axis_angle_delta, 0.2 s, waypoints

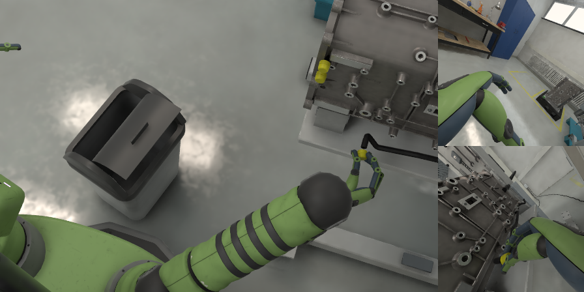R 560 -567 728, 98 6 -21, 6 -100 0, 18, tips 15 21 148, 25 55 144, 5 54 144. L 571 404 806, 79 -39 -47, -43 -90 2, 118, tips 15 27 141, 23 -110 144, 6 -110 144. Camera -130 -413 2358, 35 11 -93, 31 -95 0

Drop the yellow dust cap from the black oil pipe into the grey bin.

right position: -1.8 0.0 0.1; rotation: 0.01 -0.47 0.88 0.2; gripper: 0.4; thumb: 0.2 2.3 -0.1; index: -0.4 -1.7 -0.8; middle: 0.0 -1.0 -0.5
left position: 0.0 0.0 0.0; rotation: 0.00 -0.83 0.56 0.1
